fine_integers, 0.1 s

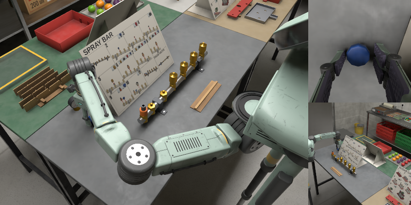R 750 165 32, 0 0 -100, 13 -99 0, 50. Base. Camera 191 548 830, 38 -55 -75, -82 -58 0
74968,16500,3211,-31331,-2070,-44,4983,0,0,0

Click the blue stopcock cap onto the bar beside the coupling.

74949,16498,2855,-31341,-2070,-46,4984,7,-18,0
